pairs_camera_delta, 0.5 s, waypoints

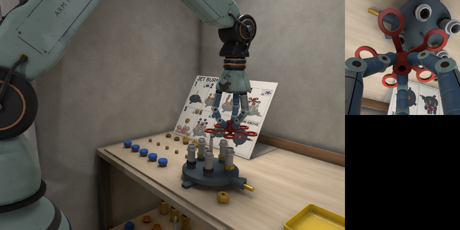R 165 23 744, -2 98 22, -53 -20 82, 19, tips 0 -18 146, 15 8 146, -16 10 146. Camera 379, 0 -97 -23

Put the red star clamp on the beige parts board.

position x=+95 y=+59 z=-27 rotation rx=+0.0 ry=+0.1 rz=-0.2 grip=-15 thumb thumb_x=+0 thumb_y=+12 thumb_z=-6 index index_x=-17 index_y=-8 index_z=-10 middle middle_x=+18 middle_y=-11 middle_z=-11
